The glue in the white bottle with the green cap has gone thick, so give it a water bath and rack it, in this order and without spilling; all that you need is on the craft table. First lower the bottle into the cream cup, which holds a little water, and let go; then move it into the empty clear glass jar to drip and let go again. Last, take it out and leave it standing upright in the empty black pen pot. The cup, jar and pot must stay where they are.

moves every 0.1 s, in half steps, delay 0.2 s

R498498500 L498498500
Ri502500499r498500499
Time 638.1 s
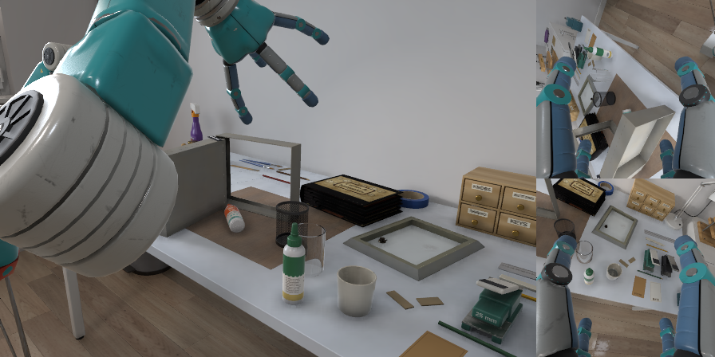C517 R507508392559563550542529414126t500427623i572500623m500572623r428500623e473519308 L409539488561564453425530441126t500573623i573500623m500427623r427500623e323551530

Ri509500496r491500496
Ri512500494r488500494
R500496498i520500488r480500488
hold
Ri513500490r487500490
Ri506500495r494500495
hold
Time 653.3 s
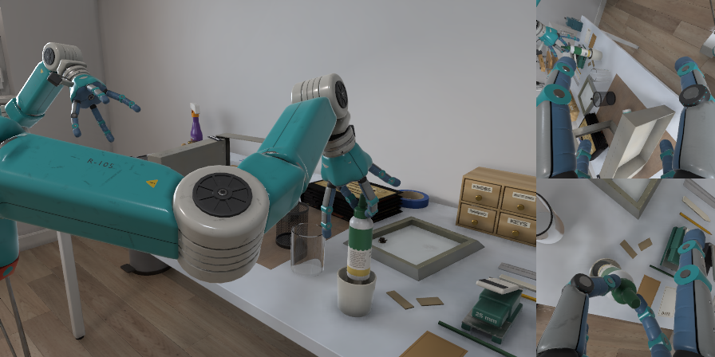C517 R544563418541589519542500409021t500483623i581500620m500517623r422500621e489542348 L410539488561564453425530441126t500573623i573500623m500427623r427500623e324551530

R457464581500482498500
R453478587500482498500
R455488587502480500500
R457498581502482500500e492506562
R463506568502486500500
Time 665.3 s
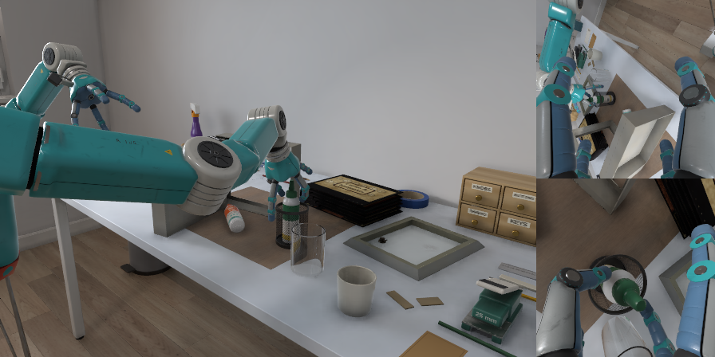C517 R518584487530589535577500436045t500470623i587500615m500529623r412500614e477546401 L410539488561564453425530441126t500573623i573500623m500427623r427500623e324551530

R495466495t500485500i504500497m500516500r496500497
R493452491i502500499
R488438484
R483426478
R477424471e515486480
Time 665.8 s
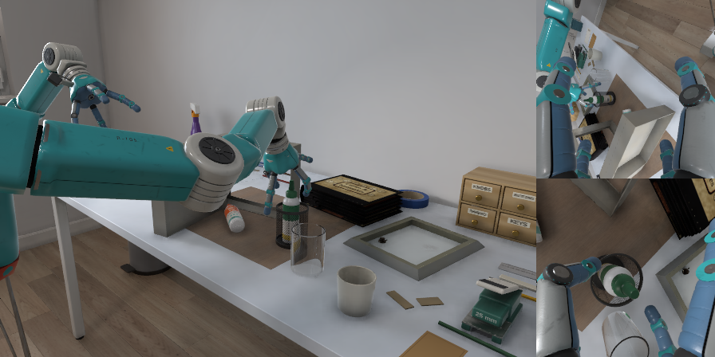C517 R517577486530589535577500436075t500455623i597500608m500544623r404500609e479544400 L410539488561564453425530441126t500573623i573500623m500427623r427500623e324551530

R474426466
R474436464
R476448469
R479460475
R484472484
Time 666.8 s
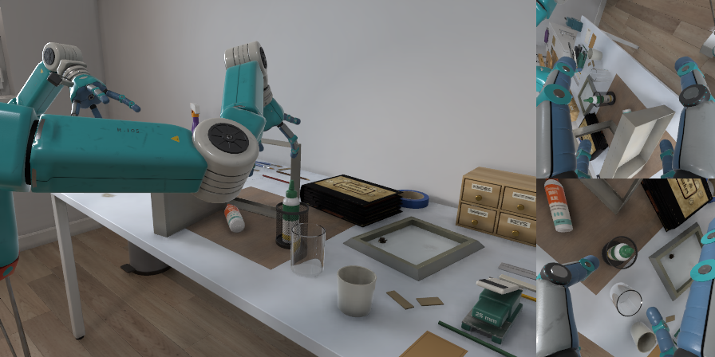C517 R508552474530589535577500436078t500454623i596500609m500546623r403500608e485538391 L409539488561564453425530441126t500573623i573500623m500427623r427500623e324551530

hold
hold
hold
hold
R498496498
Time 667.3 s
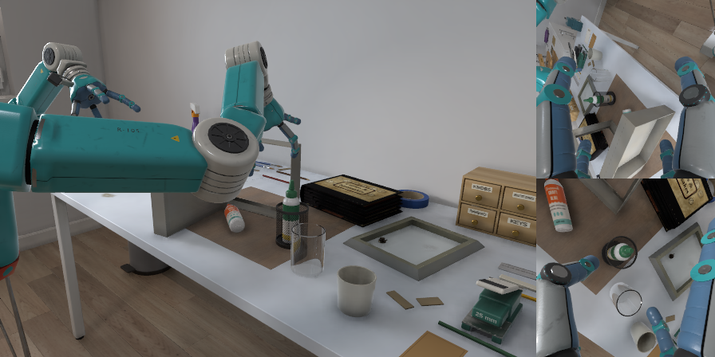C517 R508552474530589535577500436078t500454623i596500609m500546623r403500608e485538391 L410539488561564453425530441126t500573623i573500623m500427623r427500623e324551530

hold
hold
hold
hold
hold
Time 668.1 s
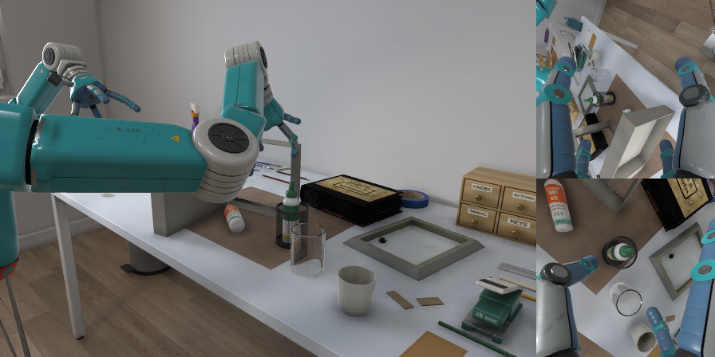C517 R508552474529589535577500436078t500454623i596500609m500546623r403500608e485538391 L410539488561564453425530441126t500573623i573500623m500427623r427500623e324551530

done
